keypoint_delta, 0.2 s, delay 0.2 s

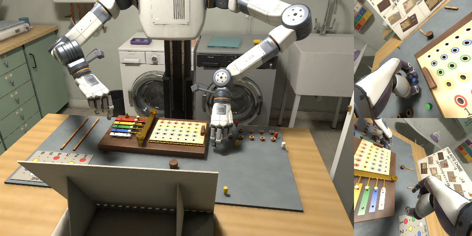R -259 468 895, 1 100 0, 78 0 -63, 30, tips 15 16 124, 15 77 125, 6 44 74, -10 40 66, -22 39 59. L 132 604 927, 0 100 0, 15 0 99, 24, tips 15 -27 124, 24 -67 125, 6 -67 125, -10 -40 66, -22 -39 59. Base. Camera 1490, -1 48 88, 100 2 0

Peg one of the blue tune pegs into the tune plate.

R500500500503500497496500503t500500500i500500500m500500499r500500500l500500500 L500502500500500495501500504t500498500i499502500m500502500r500500500l500500500 B500500500
